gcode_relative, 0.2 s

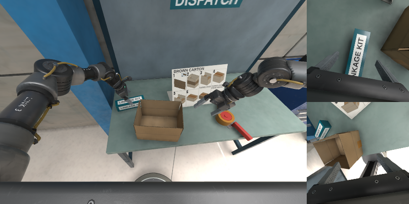R 460 -269 1102, 4 47 -88, -9 -88 -47, 110. L 674 172 956, 10 -36 -93, -96 -28 1, 110. Base. Head 0 52. Camera 126 0 1588, 62 0 -78, 0 -100 0

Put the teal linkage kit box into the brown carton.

G4 P0
